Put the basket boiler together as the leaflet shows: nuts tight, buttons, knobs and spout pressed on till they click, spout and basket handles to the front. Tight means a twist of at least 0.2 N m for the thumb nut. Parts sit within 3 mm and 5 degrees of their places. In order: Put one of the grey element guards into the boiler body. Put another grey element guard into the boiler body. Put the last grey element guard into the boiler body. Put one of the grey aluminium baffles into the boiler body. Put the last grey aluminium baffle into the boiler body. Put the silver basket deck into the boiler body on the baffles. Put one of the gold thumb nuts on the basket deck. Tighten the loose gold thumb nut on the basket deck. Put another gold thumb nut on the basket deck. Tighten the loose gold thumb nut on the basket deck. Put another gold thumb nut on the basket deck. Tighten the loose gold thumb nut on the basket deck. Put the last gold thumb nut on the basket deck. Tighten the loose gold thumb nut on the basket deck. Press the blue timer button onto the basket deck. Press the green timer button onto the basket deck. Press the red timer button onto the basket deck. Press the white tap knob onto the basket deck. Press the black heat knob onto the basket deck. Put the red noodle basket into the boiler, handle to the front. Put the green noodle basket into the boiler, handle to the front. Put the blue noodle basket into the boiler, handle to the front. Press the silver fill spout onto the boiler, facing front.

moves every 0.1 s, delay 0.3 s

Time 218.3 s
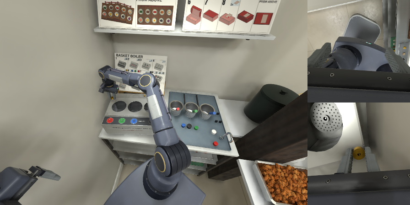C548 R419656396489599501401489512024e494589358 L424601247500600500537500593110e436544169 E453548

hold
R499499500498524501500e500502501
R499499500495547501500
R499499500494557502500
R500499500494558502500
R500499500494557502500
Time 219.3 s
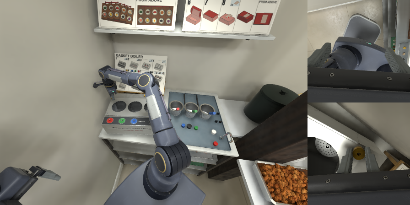C548 R419656396489599501443493582023e493588357 L424601247500600500537500593110e436543169 E453548

R501498499493558501500
R501498499493556502500e497497498
R500499499493556502500
R500499499492557502500
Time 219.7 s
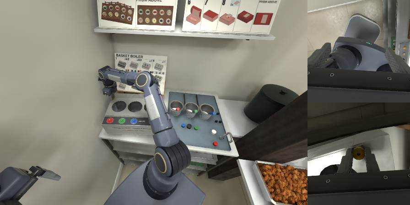C548 R419656396489599502533502594023e492585355 L424601247500600500537500593110e436543169 E453548

R500499499493556502514
R500499499493558503509
R500499498494549502500e500497498
R500499499498511501500
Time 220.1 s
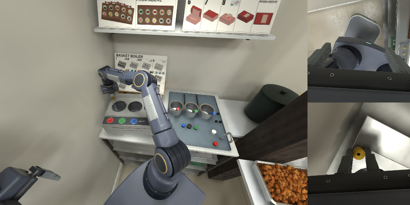C548 R419656397490599502591508540023e490583353 L424601247500600500537500593110e436544169 E453548

R500499499503469501500
R501500499506447500500
R501500499507443499500
R500500499507444499500
